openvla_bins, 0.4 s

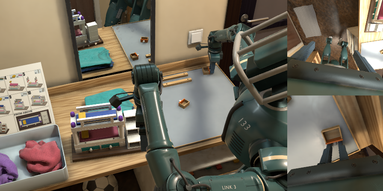R 372 -142 1961, 2 76 65, 1 -65 76, 19. L 8 108 1056, 1 76 65, 9 -65 75, 110. Base. Camera 1205, -1 -76 -65

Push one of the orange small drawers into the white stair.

128 128 128 128 128 128 0 128 128 128 128 128 128 255 128 128 128
